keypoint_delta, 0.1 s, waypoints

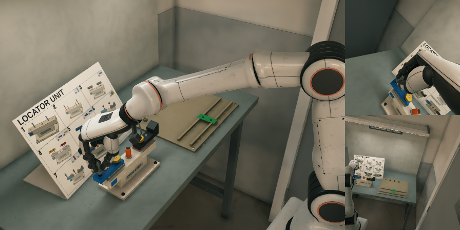R -214 737 777, -11 99 2, -98 -11 14, 1, tips 21 54 176, 34 75 179, 9 76 177, -14 61 79, -31 59 72. Camera 882, 0 58 81, 100 0 0

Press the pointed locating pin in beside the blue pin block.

R500503499496500501505501500t503514495i497491497m500495498r500500500l501500501
